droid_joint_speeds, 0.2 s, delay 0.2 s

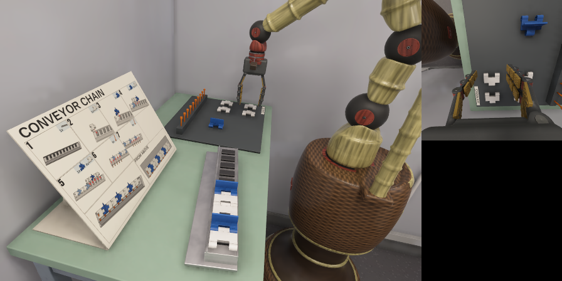R joints 16 -9 29 107 1 53 67, 450 -118 100, 0 2 -100, 99 10 0, 76. Torso joints 107. Camera 310 915 485, 24 -83 -51, -95 -32 6

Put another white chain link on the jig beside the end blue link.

[0.12, 0.09, 0.05, -0.03, 0.00, -0.11, -0.12, 0.42, 0.000]
